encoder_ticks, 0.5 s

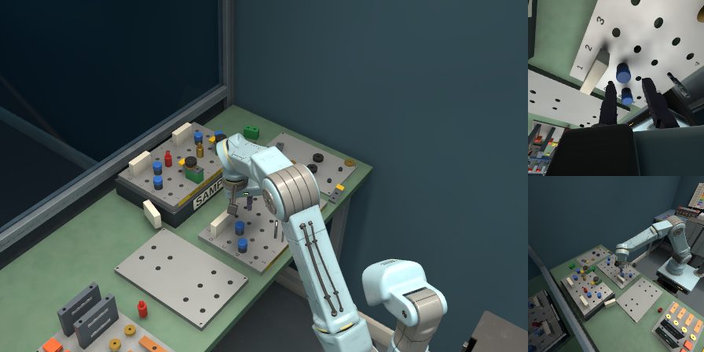R joints 17 33 -12 87 -13 71 -7, 561 -237 965, 1 -2 -100, -69 -73 1, 34. Torso joints 449. Base. Camera -138 662 2070, 42 -63 -66, -81 -59 4
2245,2423,1912,3036,1903,2852,1970,34,449,0,0,2048

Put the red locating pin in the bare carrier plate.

2080,2371,1924,3139,1910,2796,2148,30,449,0,0,2048
